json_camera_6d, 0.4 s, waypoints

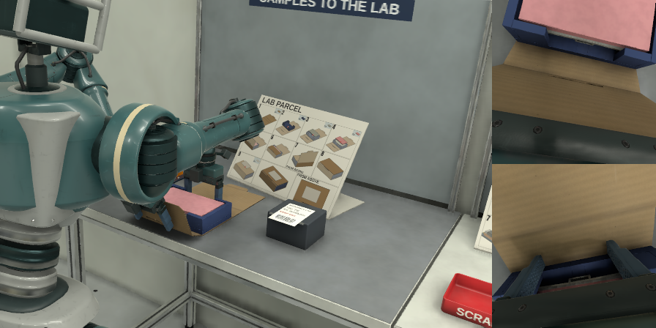R -127 111 1571, -5 94 34, 84 23 -49, 95. L -241 144 1391, 22 69 69, 84 23 -50, 95. Base. Camera 665, 6 -94 -34
{"right": {"position": [-0.127, 0.111, 1.571], "rotation": [0.537, -0.263, 0.802, 0.842, 0.229, -0.489], "gripper": 0.095}, "left": {"position": [-0.241, 0.144, 1.391], "rotation": [0.500, -0.685, 0.529, 0.838, 0.229, -0.495], "gripper": 0.095}, "base": [0.000, 0.000, 0.000]}

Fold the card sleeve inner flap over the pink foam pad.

{"right": {"position": [-0.127, 0.117, 1.572], "rotation": [0.535, -0.258, 0.804, 0.843, 0.229, -0.487], "gripper": 0.095}, "left": {"position": [-0.227, 0.120, 1.404], "rotation": [0.498, -0.690, 0.525, 0.838, 0.226, -0.497], "gripper": 0.095}, "base": [0.000, 0.000, 0.000]}
